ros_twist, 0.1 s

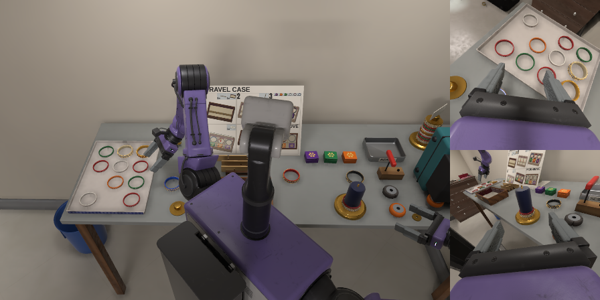R 584 -179 877, -8 98 -21, 100 8 0, 94. L 88 613 864, -72 20 -66, 27 96 0, 81. Base. Camera -271 -295 1858, 44 55 -71, 76 -65 -2

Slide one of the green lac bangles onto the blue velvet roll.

right_twist: {linear: {x: 0.000, y: 0.000, z: 0.000}, angular: {x: 0.00, y: 0.00, z: 0.00}}
right_gripper: {position: 0.094}
left_twist: {linear: {x: -0.166, y: 0.064, z: -0.096}, angular: {x: -0.02, y: -0.07, z: 0.51}}
left_gripper: {position: 0.081}
cmd_vel: {linear: {x: 0.000, y: 0.000}, angular: {z: 0.00}}
